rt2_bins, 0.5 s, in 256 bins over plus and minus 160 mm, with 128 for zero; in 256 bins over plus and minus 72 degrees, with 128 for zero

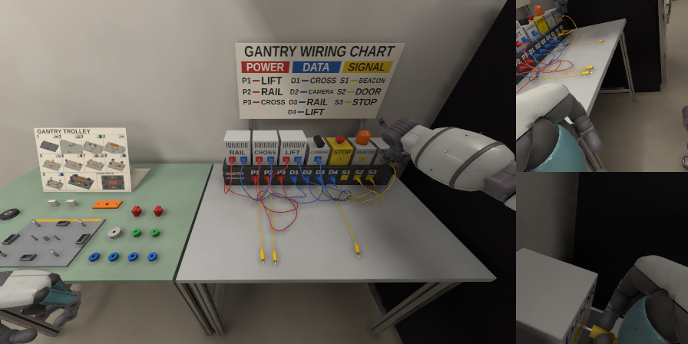R 881 -599 139, 35 0 -94, 5 -100 2, 0, tips 26 43 133, 27 70 136, 8 56 79. L 301 409 144, -22 -14 -97, -51 86 0, 12, tips 24 -35 133, 26 -81 136, 9 -54 93. Base. Head 0 37. Camera 204 0 603, 80 0 -60, 0 -100 0

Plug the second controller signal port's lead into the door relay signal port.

0 115 129 128 128 128 128 255 128 128 128 128 128 128 128 128 128 128 128 128 128 128 128 229 128 128 128 128 128 128 128 128 128 128 128 128 128 128
